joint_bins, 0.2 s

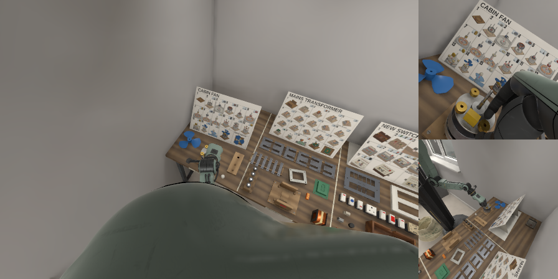R joints 19 -8 101 -11 -49 24, 527 -162 107, 16 1 -99, 78 -61 12, 14, tips 20 33 149, 21 79 150, 8 53 90, -13 48 80. Torso joints 834. Base. Head -17 57. Camera 96 -21 1001, 52 -16 -84, -30 -95 0

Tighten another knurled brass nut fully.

128 128 127 128 129 128 15 128 131 128 128 126 128 128 128 128 128 128 128 128 128 128 128 128 128
